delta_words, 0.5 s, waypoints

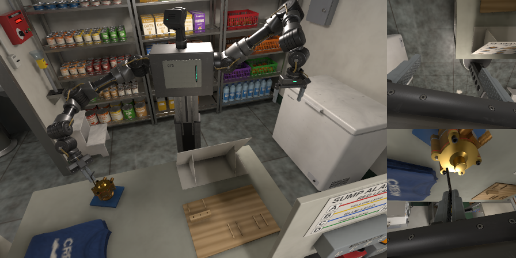R -545 833 645, 48 79 -39, 64 -1 77, 5. L 444 540 881, 0 100 0, -100 0 -2, 110. Base. Camera 1023, -2 63 78, 100 4 0

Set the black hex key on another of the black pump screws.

R right 8 down 4 near 24 ccw 15 close 5 L near 1 tipaway 0 B500500500
